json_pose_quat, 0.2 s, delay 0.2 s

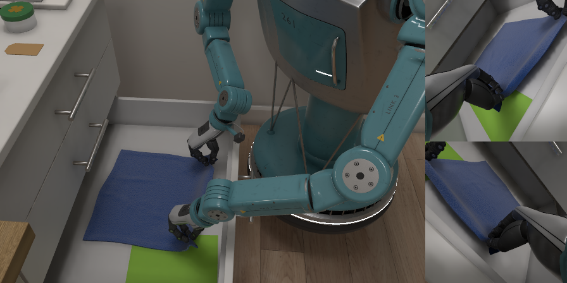R 353 -154 338, -12 9 -99, 77 -62 -15, 1, tips 16 34 125, 21 49 125, 5 50 125. L 540 10 337, -4 9 -99, -43 90 10, 0, tips 18 -42 122, 22 -57 125, 4 -54 124. Camera 861 479 1227, -45 -54 -71, -76 65 -1
{"right": {"position": [0.353, -0.154, 0.338], "rotation": [0.067, -0.900, -0.429, 0.036], "gripper": 0.001, "thumb": [0.016, 0.034, 0.125], "index": [0.021, 0.049, 0.125], "middle": [0.005, 0.050, 0.125]}, "left": {"position": [0.540, 0.010, 0.337], "rotation": [0.011, 0.222, -0.974, -0.051], "gripper": 0.000, "thumb": [0.018, -0.042, 0.122], "index": [0.022, -0.057, 0.125], "middle": [0.004, -0.054, 0.124]}}

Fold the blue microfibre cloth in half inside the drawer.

{"right": {"position": [0.324, -0.148, 0.394], "rotation": [0.145, -0.884, -0.438, 0.076], "gripper": 0.000, "thumb": [0.018, 0.066, 0.112], "index": [0.019, 0.030, 0.116], "middle": [0.005, 0.041, 0.120]}, "left": {"position": [0.503, 0.024, 0.394], "rotation": [0.023, 0.187, -0.977, -0.104], "thumb": [0.019, -0.063, 0.113], "index": [0.020, -0.040, 0.118], "middle": [0.004, -0.050, 0.121]}}
